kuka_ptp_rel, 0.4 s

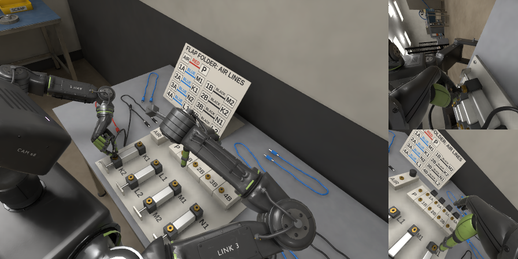R joints 94 37 -69 127 68 -105 82, 415 -100 250, 0 0 -100, 100 0 0, 96, tips 15 -12 123, 21 106 124, 4 106 125, -13 107 122, -28 104 102. L joints 92 63 -116 98 -34 86 -1, 325 219 76, -1 -79 -62, 100 -3 2, 0, tips 18 -36 123, 16 -55 125, 7 -46 62, -10 -43 56, -22 -42 51. Torso joints 407. Base. Camera 15 -362 826, 58 40 -71, 61 -79 6

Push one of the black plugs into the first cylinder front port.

R: PTP_REL {A1 -0.04, A2 -0.06, A3 -0.06, A4 -0.21, A5 -0.08, A6 0.08, A7 -0.14}
L: PTP_REL {A1 -1.45, A2 -0.77, A3 -0.10, A4 -1.23, A5 -0.31, A6 -0.53, A7 -1.23}
L: SET_thumb({thumb_x -2.2, thumb_y 0.6, thumb_z 0.0})
